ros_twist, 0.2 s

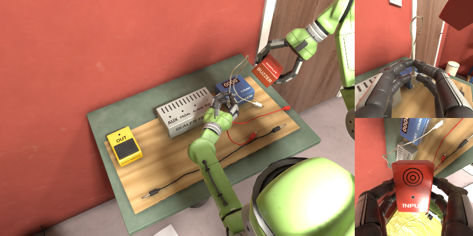R 508 -144 292, 24 63 -74, -80 -30 -52, 63, tips 18 -40 147, 18 39 146, -18 38 147, -18 -41 147. L 568 -43 152, 59 -80 -11, -81 -59 0, 0, tips 18 2 146, 18 -6 146, -18 -12 145, -18 12 145. Base. Camera 25 379 956, 56 -23 -80, -47 -88 -8

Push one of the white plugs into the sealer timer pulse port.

right_twist: {linear: {x: 0.000, y: 0.000, z: 0.000}, angular: {x: 0.00, y: 0.00, z: 0.00}}
right_gripper: {position: 0.048}
right_thumb: {thumb_x: 0.000, thumb_y: 0.000, thumb_z: 0.000}
right_index: {index_x: 0.000, index_y: 0.000, index_z: 0.000}
right_middle: {middle_x: 0.000, middle_y: 0.000, middle_z: 0.000}
right_ring: {ring_x: 0.000, ring_y: 0.000, ring_z: 0.000}
left_twist: {linear: {x: 0.103, y: 0.061, z: 0.006}, angular: {x: 0.03, y: 0.02, z: 0.40}}
left_gripper: {position: 0.000}
left_thumb: {thumb_x: 0.000, thumb_y: 0.000, thumb_z: 0.000}
left_index: {index_x: 0.000, index_y: 0.000, index_z: 0.000}
left_middle: {middle_x: 0.000, middle_y: 0.000, middle_z: 0.000}
left_ring: {ring_x: 0.000, ring_y: 0.000, ring_z: 0.000}
cmd_vel: {linear: {x: 0.000, y: 0.000}, angular: {z: 0.00}}
